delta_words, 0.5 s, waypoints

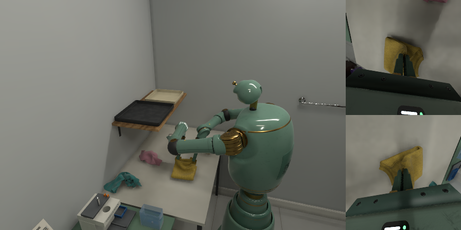R 115 917 1194, -32 89 -32, -24 -41 -88, 4. L 8 918 1222, -13 91 -40, 29 42 86, 5. Base. Camera 1010, -1 43 90, 100 3 0

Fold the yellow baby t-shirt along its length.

R right 4 down 28 away 15 tipnear 4 ccw 1 close 4 L right 4 down 26 away 16 tipnear 4 ccw 1 open 2 B500500500
